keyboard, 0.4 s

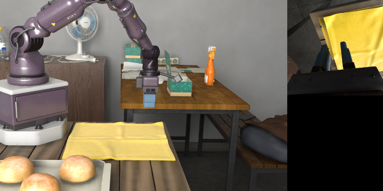R 29 326 1229, 0 100 0, 6 0 -100, 26. Camera 417, 1 24 97, 100 -3 0

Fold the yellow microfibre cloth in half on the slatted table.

> d6 f35 w3
